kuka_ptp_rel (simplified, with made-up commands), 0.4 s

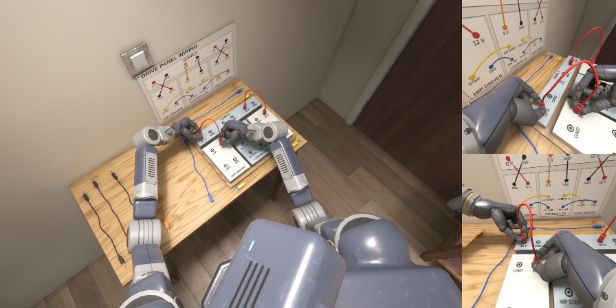R joints 9 30 -12 78 42 -67 9, 597 -64 65, -4 65 -76, 100 9 3, 0, tips 17 39 123, 16 59 126, 7 45 62, -10 43 56, -22 42 50. L joints 9 54 -30 45 63 -63 -2, 652 14 64, -24 -57 -79, -94 34 4, 0, tips 17 -40 123, 16 -60 125, 7 -45 62, -11 -43 55, -22 -42 51. Torso joints 552. Base. Camera 93 40 957, 44 -12 -89, -32 -95 -3

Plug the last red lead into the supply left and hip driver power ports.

R: PTP_REL {A1 0.00, A2 -0.14, A3 -0.02, A4 0.40, A5 -0.09, A6 -0.10, A7 0.15}
R: GRIP(0.5)
R: SET_thumb({thumb_x -3.3, thumb_y -38.9, thumb_z 21.9})
R: SET_index({index_x -8.7, index_y 43.9, index_z 26.5})
L: PTP_REL {A1 0.20, A2 -0.25, A3 -0.08, A4 0.76, A5 -0.20, A6 -0.17, A7 0.38}
L: SET_thumb({thumb_x -4.1, thumb_y 40.9, thumb_z 24.1})
L: SET_index({index_x -7.8, index_y -43.5, index_z 25.3})
